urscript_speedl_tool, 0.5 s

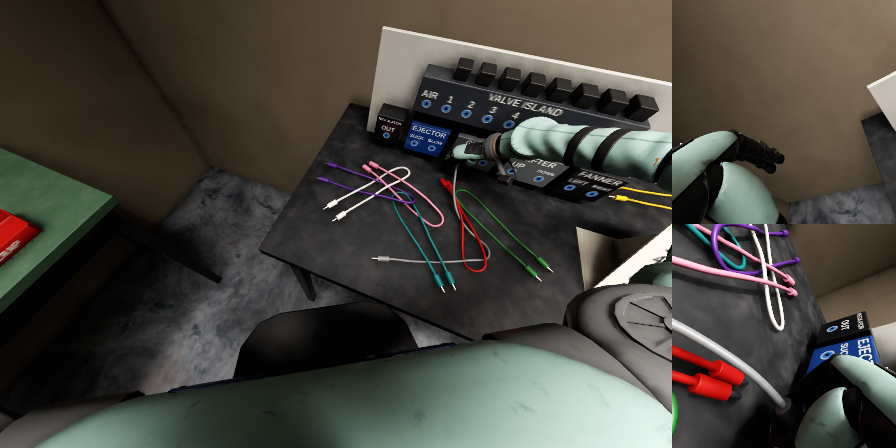R 355 498 468, 15 95 29, -89 0 46, 0, tips 15 34 91, 16 42 92, 5 38 53. L -88 -34 348, 0 100 0, 14 0 -99, 81, tips 13 10 103, 18 -89 104, 3 -90 105. Base. Head -8 56. Camera 533, 1 88 48, 100 -1 0

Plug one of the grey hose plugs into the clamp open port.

speedl(in_tool([-0.004, 0.000, 0.002, 0.00, 0.00, 0.00]), a=5) # right
rq_move(255) # right
set_thumb([0.000, 0.000, 0.000]) # right
set_index([0.000, 0.000, 0.000]) # right
set_middle([0.000, 0.000, 0.000]) # right
speedl(in_tool([0.000, 0.000, 0.000, 0.00, 0.00, 0.00]), a=5) # left
rq_move(0) # left
set_thumb([0.000, 0.000, 0.000]) # left
set_index([0.000, 0.000, 0.000]) # left
set_middle([0.000, 0.000, 0.000]) # left
set_base([0.000, 0.000, 0.000])
set_head([0.00, 0.00])
